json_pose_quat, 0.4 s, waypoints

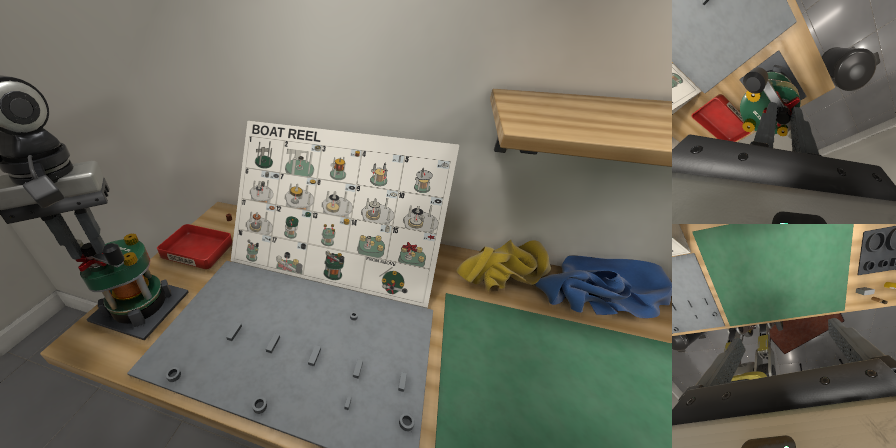R 370 -330 362, 0 0 -100, 0 -100 0, 110. L 411 471 166, 0 0 -100, -63 78 0, 19. Base. Head 13 36. Camera 125 20 480, 79 18 -58, 23 -97 0
{"right": {"position": [0.370, -0.330, 0.362], "rotation": [0.000, -1.000, 0.000, 0.000], "gripper": 0.110}, "left": {"position": [0.411, 0.471, 0.166], "rotation": [0.000, -0.333, 0.943, -0.002], "gripper": 0.019}, "base": [0.000, 0.000, 0.000], "head": [0.229, 0.621]}

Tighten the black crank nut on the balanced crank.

{"right": {"position": [0.370, -0.330, 0.363]}, "left": {"position": [0.410, 0.472, 0.166], "rotation": [0.000, -0.195, 0.981, -0.002], "gripper": 0.000}}
